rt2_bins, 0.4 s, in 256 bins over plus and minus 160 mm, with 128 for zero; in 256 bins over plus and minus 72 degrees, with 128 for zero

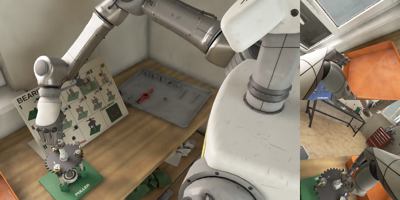R 595 14 217, 0 4 -100, -42 91 3, 8, tips 16 33 134, 17 68 135, 7 47 76, -11 44 68. L 596 376 341, 0 0 -100, -99 -11 0, 104, tips 9 10 133, 25 -112 135, 6 -113 135, -11 -113 131. Base. Camera 88 408 854, 33 -70 -63, -91 -42 0

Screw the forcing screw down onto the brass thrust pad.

0 128 128 128 128 128 94 255 128 129 128 128 127 128 128 128 125 128 128 124 128 128 128 128 128 128 0 128 128 128 128 128 128 128 128 128 128 128 128 128 128 128
